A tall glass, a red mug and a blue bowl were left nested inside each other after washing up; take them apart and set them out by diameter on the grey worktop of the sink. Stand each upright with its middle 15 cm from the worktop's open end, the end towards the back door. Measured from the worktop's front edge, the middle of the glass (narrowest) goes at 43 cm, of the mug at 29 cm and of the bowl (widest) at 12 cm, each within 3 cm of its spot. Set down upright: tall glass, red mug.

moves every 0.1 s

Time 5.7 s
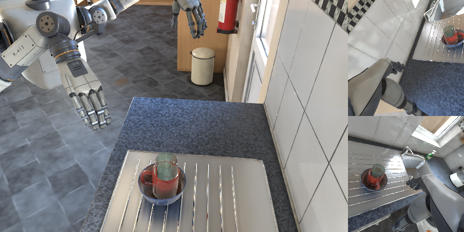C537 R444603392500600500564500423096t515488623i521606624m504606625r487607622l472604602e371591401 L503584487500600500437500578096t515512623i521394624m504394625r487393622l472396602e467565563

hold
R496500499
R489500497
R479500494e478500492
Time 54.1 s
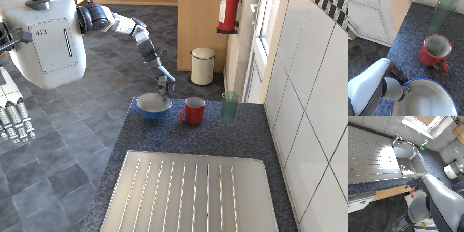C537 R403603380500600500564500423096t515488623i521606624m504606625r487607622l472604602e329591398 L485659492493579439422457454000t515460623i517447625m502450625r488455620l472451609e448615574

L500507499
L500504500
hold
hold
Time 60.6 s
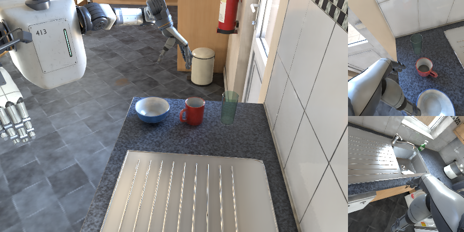C537 R403603380500600500564500423096t515488623i521606624m504606625r487607622l472604602e329591398 L494621496480592466404474487096t516512623i521394624m504394626r487393621l472397603e463599569

hold
hold
hold
hold
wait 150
done
